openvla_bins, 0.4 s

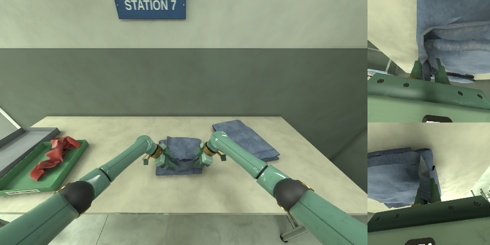R 61 224 662, -47 70 53, 0 61 -80, 7. L -46 226 671, 67 59 45, 0 -60 80, 25. Base. Head 0 37. Camera 1450, 0 -80 -60

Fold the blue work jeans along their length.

128 128 128 128 128 128 11 128 128 128 128 128 128 69 128 128 128 128 128
